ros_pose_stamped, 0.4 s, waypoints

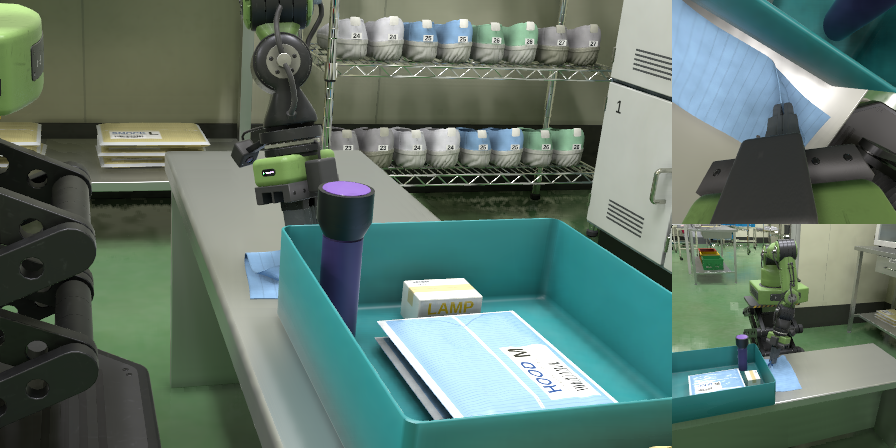R 424 -113 31, 13 -28 -95, -77 -63 7, 3. Camera 175 -1013 400, 28 90 -33, 96 -27 7
pose: {position: {x: 0.4238, y: -0.1127, z: 0.0308}, orientation: {x: 0.894, y: -0.419, z: 0.121, w: 0.098}}
gripper: {position: 0.0029}

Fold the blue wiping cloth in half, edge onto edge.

pose: {position: {x: 0.4382, y: -0.1008, z: 0.0768}, orientation: {x: 0.926, y: -0.306, z: 0.206, w: 0.078}}
gripper: {position: 0.0059}
